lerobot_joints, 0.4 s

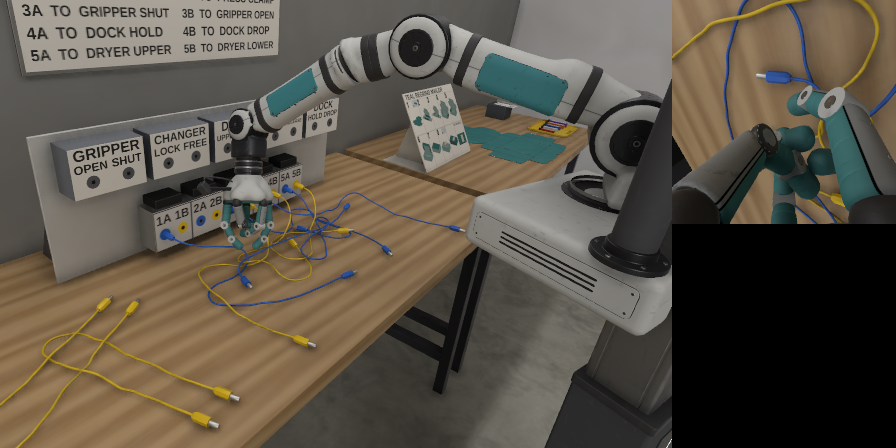R joints -31 70 56 21 68 77, 571 401 79, -35 17 -92, 50 -80 -34, 33, tips 0 29 99, 17 -6 147, 16 22 108, -11 14 147, 14 5 118. Torso joints 784. Base. Camera -252 791 593, 71 -54 -45, -57 -82 9
{"j1.pos": -30.8, "j2.pos": 69.6, "j3.pos": 56.2, "j4.pos": 20.6, "j5.pos": 68.4, "j6.pos": 76.7, "grip.pos": 21, "thumb_x.pos": 0.0, "thumb_y.pos": 28.6, "thumb_z.pos": 98.9, "index_x.pos": 17.2, "index_y.pos": -5.7, "index_z.pos": 146.6, "middle_x.pos": 15.7, "middle_y.pos": 22.1, "middle_z.pos": 108.1, "ring_x.pos": -10.5, "ring_y.pos": 14.4, "ring_z.pos": 146.6, "little_x.pos": 14.4, "little_y.pos": 4.7, "little_z.pos": 118.5, "t1.pos": 784.1, "forward.pos": 0.0, "left.pos": 0.0, "turn_left.pos": 0.0}

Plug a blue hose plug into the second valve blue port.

{"j1.pos": -28.3, "j2.pos": 74.3, "j3.pos": 52.2, "j4.pos": 27.5, "j5.pos": 71.0, "j6.pos": 84.4, "grip.pos": 21, "thumb_x.pos": 0.0, "thumb_y.pos": 27.9, "thumb_z.pos": 100.4, "index_x.pos": 16.9, "index_y.pos": -6.0, "index_z.pos": 146.6, "middle_x.pos": 15.6, "middle_y.pos": 22.2, "middle_z.pos": 108.2, "ring_x.pos": -10.4, "ring_y.pos": 13.9, "ring_z.pos": 146.9, "little_x.pos": 15.6, "little_y.pos": 5.4, "little_z.pos": 116.4, "t1.pos": 784.2, "forward.pos": 0.1, "left.pos": 0.0, "turn_left.pos": 0.0}
